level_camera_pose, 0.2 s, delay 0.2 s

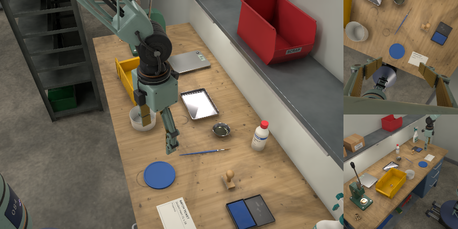R -51 724 624, 1 100 -2, 57 -2 -82, 137. Camera 1007, -1 71 70, 100 1 0
R487681406501600498557498418137

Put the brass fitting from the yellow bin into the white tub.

R483686432500600500569500428123
